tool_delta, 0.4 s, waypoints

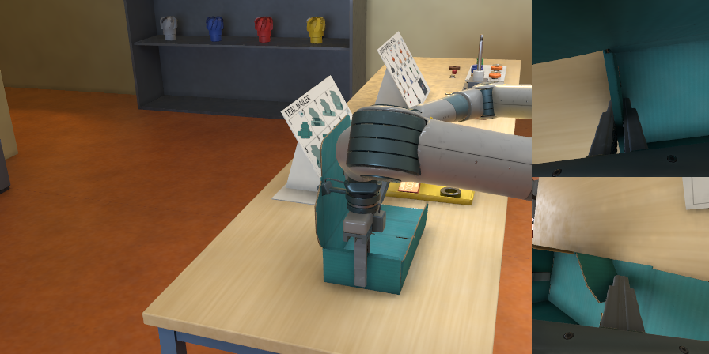R 238 696 1422, -41 74 -53, 28 65 70, 0. L 168 707 1127, 0 100 0, 37 0 93, 9. Base. Camera 1511, -2 38 92, 100 5 0

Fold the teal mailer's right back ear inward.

R477458532470505493500 L500500504500500499496 B500500500
